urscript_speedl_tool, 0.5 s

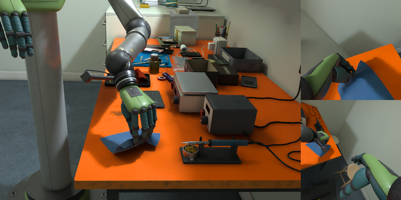R -310 181 698, 0 100 0, 59 0 -81, 96, tips 15 -12 123, 21 106 124, 4 106 125, -13 107 122, -28 104 102. L -20 403 652, 13 96 -23, -47 27 84, 0, tips 14 -39 125, 21 -52 126, 4 -50 125, -12 -47 122, -27 -49 109. Camera 1192, 2 41 91, 100 -4 0

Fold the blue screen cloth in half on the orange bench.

speedl(in_tool([0.000, 0.000, 0.000, 0.00, 0.00, 0.00]), a=5) # right
rq_move(0) # right
set_thumb([0.000, 0.000, 0.000]) # right
set_index([0.000, 0.000, 0.000]) # right
set_middle([0.000, 0.000, 0.000]) # right
set_ring([0.000, 0.000, 0.000]) # right
set_little([0.000, 0.000, 0.000]) # right
speedl(in_tool([0.001, 0.001, -0.002, 0.03, 0.00, 0.00]), a=5) # left
rq_move(254) # left
set_thumb([0.000, -0.002, -0.003]) # left
set_index([0.000, 0.002, -0.002]) # left
set_middle([0.000, 0.000, 0.000]) # left
set_ring([0.000, 0.000, 0.000]) # left
set_little([0.000, 0.000, 0.000]) # left
